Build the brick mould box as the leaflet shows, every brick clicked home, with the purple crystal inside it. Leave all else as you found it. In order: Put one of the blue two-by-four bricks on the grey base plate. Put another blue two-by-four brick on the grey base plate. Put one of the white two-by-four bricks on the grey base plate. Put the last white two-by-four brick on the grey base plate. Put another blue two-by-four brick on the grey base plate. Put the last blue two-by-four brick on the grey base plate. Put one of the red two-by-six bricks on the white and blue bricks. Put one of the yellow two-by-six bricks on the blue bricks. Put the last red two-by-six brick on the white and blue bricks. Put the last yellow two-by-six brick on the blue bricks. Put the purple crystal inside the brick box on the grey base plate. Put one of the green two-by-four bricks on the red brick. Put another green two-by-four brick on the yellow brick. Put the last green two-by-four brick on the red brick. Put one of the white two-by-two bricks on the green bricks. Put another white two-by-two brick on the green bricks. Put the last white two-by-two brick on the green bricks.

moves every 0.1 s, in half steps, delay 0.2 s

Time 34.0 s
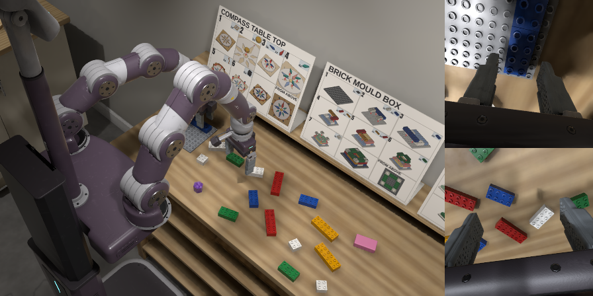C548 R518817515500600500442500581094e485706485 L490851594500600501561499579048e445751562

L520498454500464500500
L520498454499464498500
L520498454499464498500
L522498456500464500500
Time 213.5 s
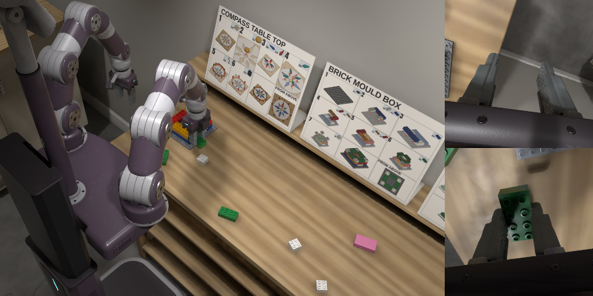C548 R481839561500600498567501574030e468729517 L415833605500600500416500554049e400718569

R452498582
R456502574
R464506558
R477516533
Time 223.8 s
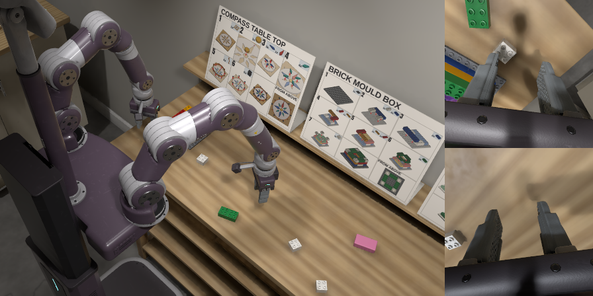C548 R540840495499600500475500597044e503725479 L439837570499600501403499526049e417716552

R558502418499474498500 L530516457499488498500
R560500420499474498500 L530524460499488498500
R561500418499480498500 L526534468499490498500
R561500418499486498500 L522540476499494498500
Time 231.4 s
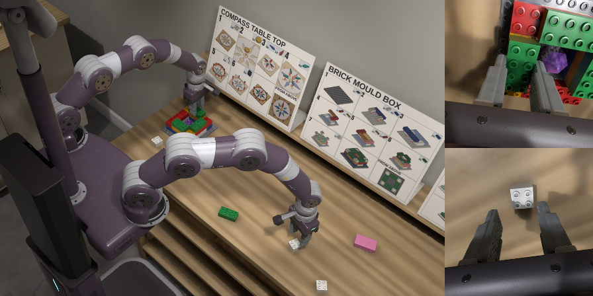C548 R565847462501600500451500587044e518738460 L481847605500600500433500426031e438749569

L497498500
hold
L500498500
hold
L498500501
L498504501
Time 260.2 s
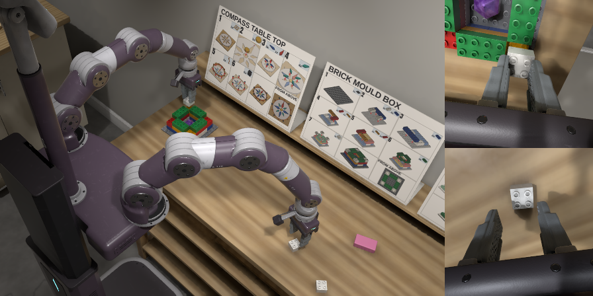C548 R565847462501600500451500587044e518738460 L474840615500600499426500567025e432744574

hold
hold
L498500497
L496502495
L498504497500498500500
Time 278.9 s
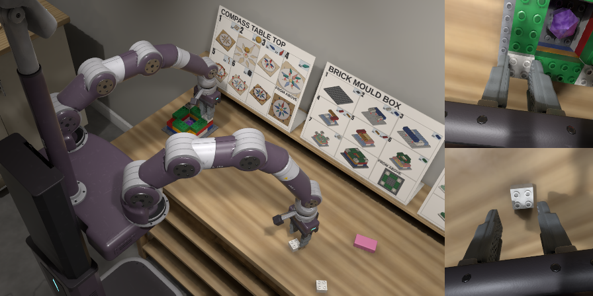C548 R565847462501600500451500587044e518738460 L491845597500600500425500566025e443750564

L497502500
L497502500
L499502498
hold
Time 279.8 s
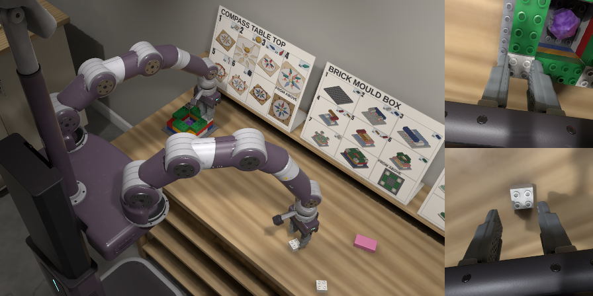C548 R565847462501600500451500587044e518738460 L491845597500600500425500566025e443750564

L496500498
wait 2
L497498500
L497494500
L497490500
L497488500
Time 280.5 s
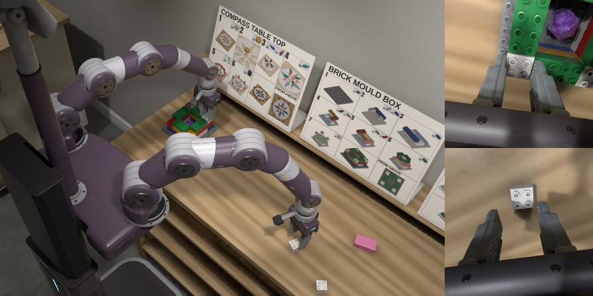C548 R565847462501600500451500587044e518738460 L492846597500600500425500567031e443750564

L497490500
hold
hold
hold
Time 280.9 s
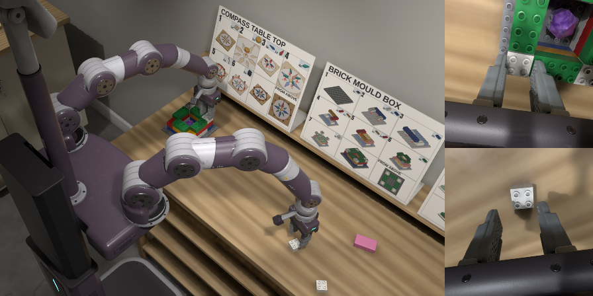C548 R565847462501600500451500587044e518738460 L491844597500600500425500566031e443749564

L498498501500500500477
hold
hold
hold
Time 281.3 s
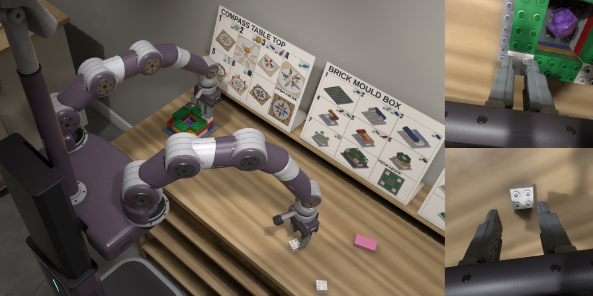C548 R565847462501600500451500587044e518738460 L492844597500600500425500566006e443749564

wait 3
L497500502
L497504502
L497506500
hold
hold
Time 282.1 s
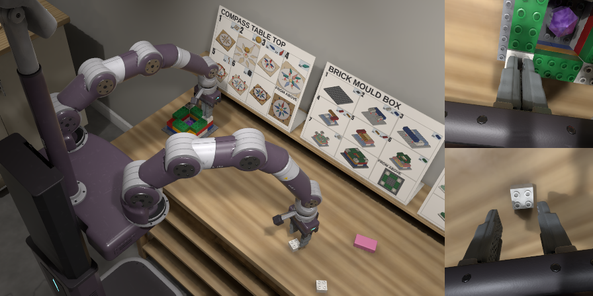C548 R565847462501600500451500587044e518738460 L492844597500600500425500566006e443750564

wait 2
L497502500
L497508500
L497514500
L497516500
L497512500
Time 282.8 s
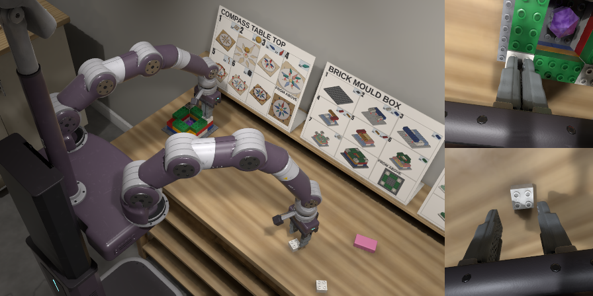C548 R565847462501600500451500587044e518738460 L492845597500600500425500566006e443751564

L497514500
L497518500
hold
hold
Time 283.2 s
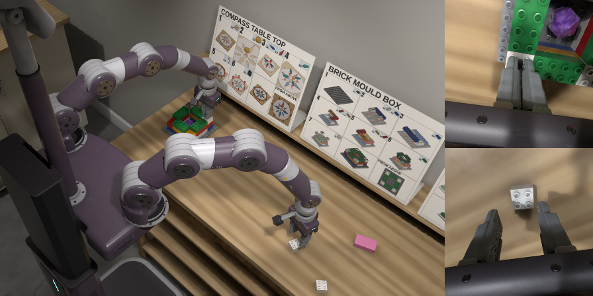C548 R565847462501600500451500587044e518739460 L492846597500600500425500566006e443752564

hold
L497500500
hold
L496492501
L494486499
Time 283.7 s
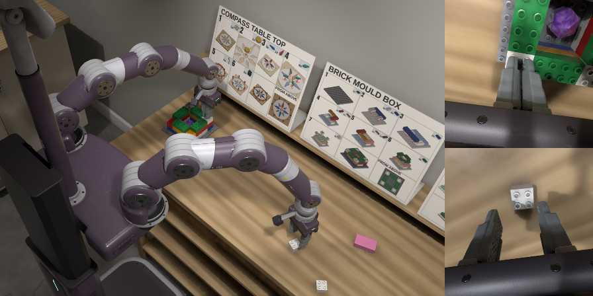C548 R565848462500600500451500587044e518739460 L492845597499600500425500566006e443751564

L496486498
L496492498
hold
hold
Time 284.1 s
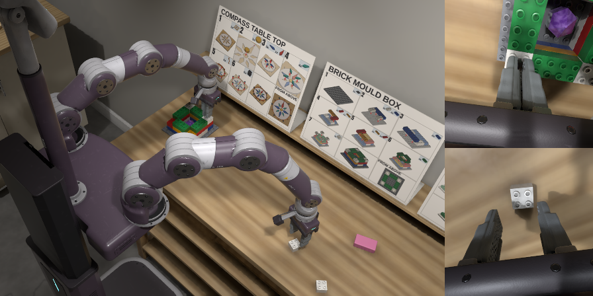C548 R565847462501600500451500587044e518738460 L492844597500600500425500566006e443749564

hold
hold
R496500501500500500492 L497484500500500500540
R496502501 L494470499500500500540
R496506501500502500500 L476462501500500500540
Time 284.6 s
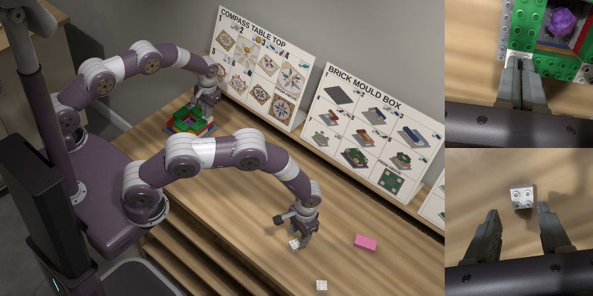C548 R565847462501600500451500587044e518738460 L492844597500600500425500566006e443749564

R496508501 L451466505500498500526
R494510502500504500500 L428476507
R494512502 L410488508498496501500
R494512502500504500500 L404492510498494501500
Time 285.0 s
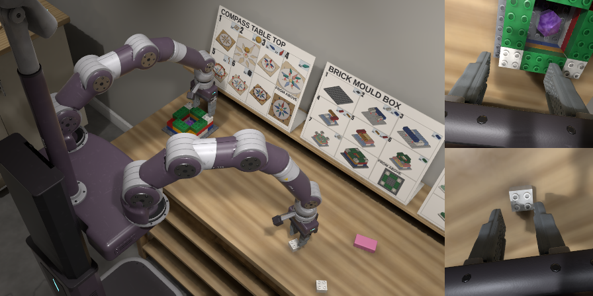C548 R565849463500600500452500588036e518739460 L487837597500600500425500566071e439741563

R494512502 L406494511500494500500
R496514501502504499500 L404494510500494500500
R496514501502504499500 L402494507498492501500
R496514501500504500500 L402494507498492501500
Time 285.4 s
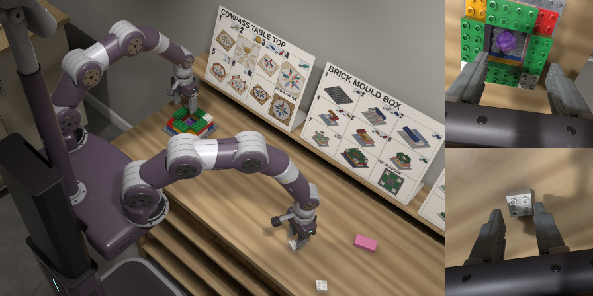C548 R564852463500600500455500589036e519742460 L468835599501600500423500563071e429731565

R496512501 L403496508500492503500
R497510500500502500500 L403496508501494502500
R499508498500504500500 L402496509500494500500
R500506500 L400496508498492501500
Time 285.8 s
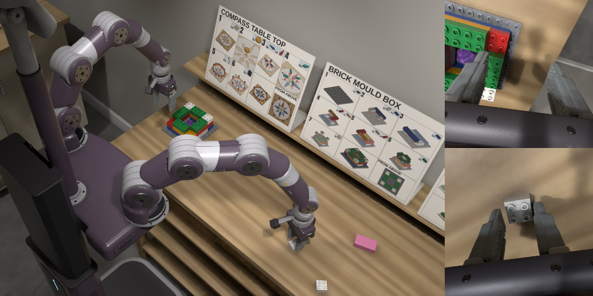C548 R564856463500600500457500590036e520744460 L448834600501600500419501559071e418724566

L405496507500492503500
L418496507
R497498500 L432496506
L448496504
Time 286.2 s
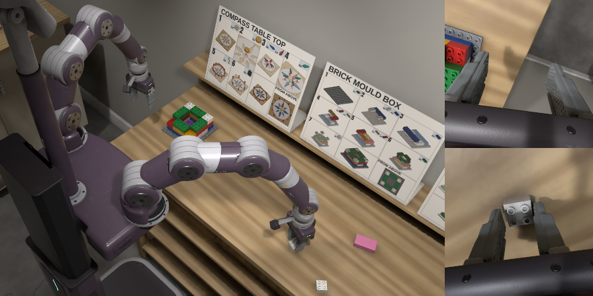C548 R564857463499600500459500591036e520746460 L428833602501600500416501555071e407719567

L462498503
L478498501
L490498500500498500500
hold
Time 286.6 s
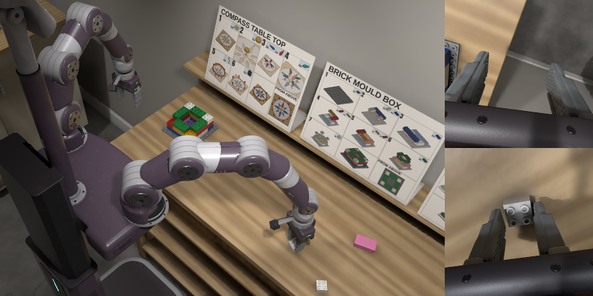C548 R564857463499600500459500591036e520746460 L417833603500600500416500554071e401717568

hold
R497498500500500500496
hold
R497498500500500500496
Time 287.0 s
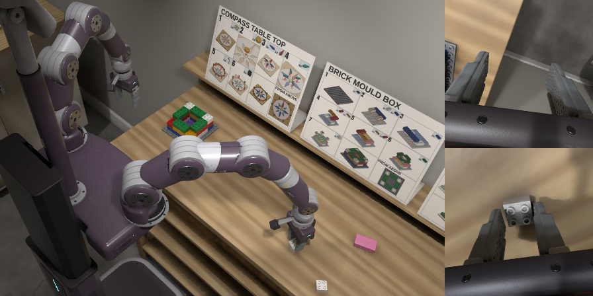C548 R564857463499600500458500591036e520746460 L416833603500600500416500554071e401717568

R497498500500500500496
R497498500500500500496
R499498498502500499496
R500498500502500499496
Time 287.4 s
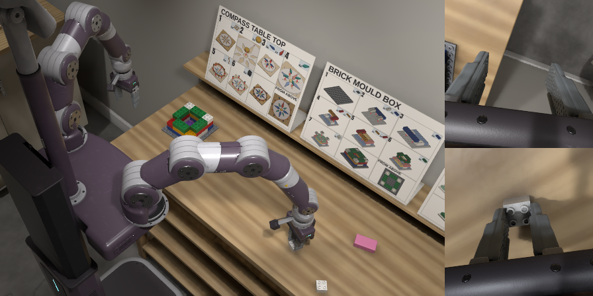C548 R564857463499600500458500591028e520746460 L416833603500600500416500554071e401717568

R497498500500500500496
hold
hold
hold
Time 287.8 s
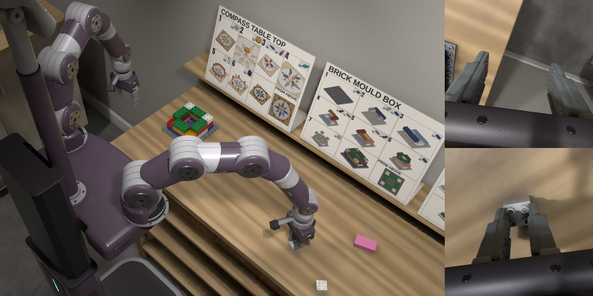C548 R564857463499600501458499591025e520746460 L416833603500600500416500554071e401717568

hold
R497494500
R497490500
R497484500
R500482500
R500486500
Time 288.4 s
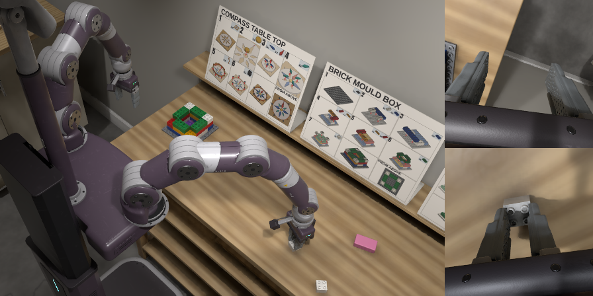C548 R564856463499600500458499591025e520744460 L416833603500600500416500554071e401717568

hold
hold
hold
R495484504
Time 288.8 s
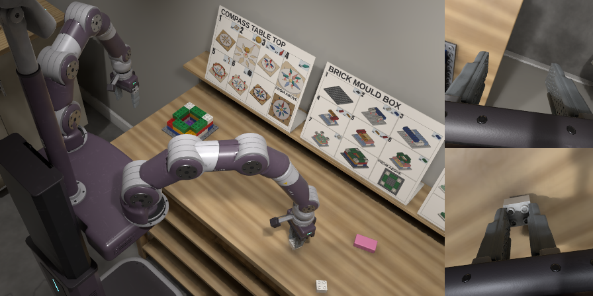C548 R564854463499600500458499591025e520743460 L416833603500600500416500554071e401717568

R488470511
R477462525
R464464542
R453474561500498500500
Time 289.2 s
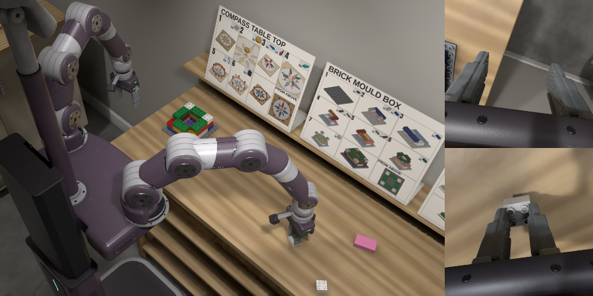C548 R563851465500600500459500591025e518741461 L416833603500600500416500554071e401717568

R445482570500494500500
R442486572500492500500
R442486572501492502500
R443488571501490502500
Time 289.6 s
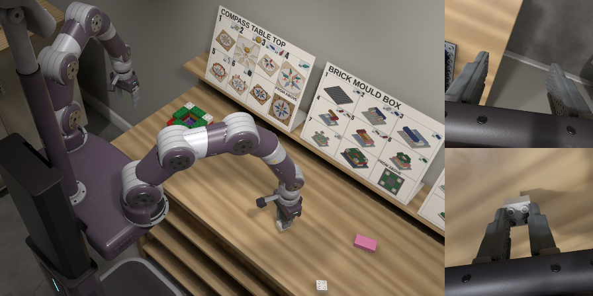C548 R551845480501600500455501589025e511731471 L416833603500600500416500554071e401717568

R444488572501490502500
R444490575501490502500
R442488576501490502500
R443486574501490502500
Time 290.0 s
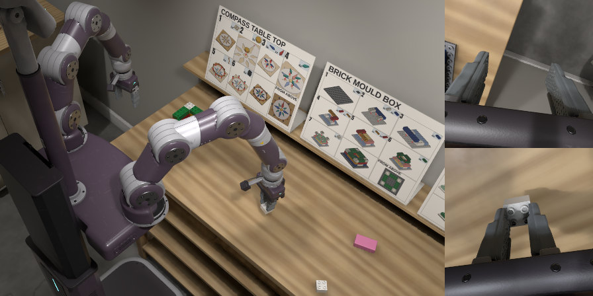C548 R541843493500600499450501587025e506728478 L416833603500600500416500554071e401717568

R446484574503490500500
R443488574501490502500
R443488574501490502500
R444490572501490502500
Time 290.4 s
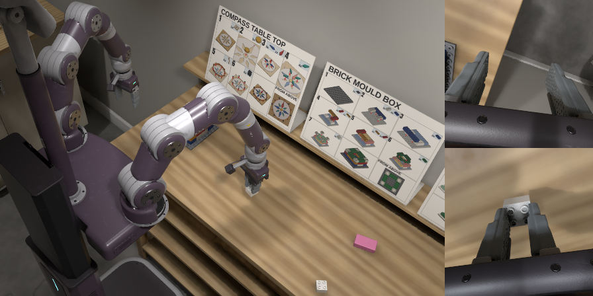C548 R529841509500600500444500583025e498725487 L416833603500600500416500554071e401717568

R444490572503492500500
R443488574503492500500
R441486575500490500500
R442488576500490500500
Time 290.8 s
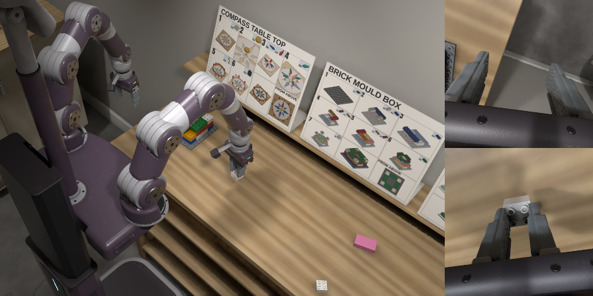C548 R517839524500600500439500579025e490723496 L416833603500600500416500554071e401717568

R445492577501490502500
R446498574501490502500
R446500574501490502500
R446498574503490500500
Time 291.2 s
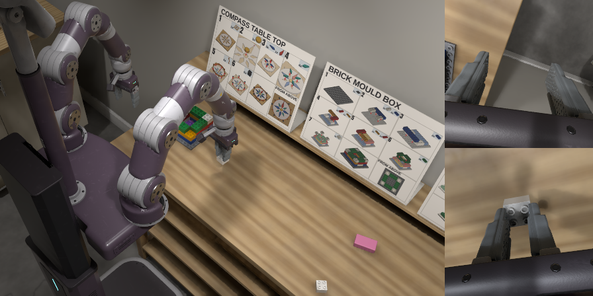C548 R504837540501600499433501574025e482724504 L416833603500600500416500554071e401717568

R443496574503490500500
R444496575503492500500
R444500578501492502500
R445500577
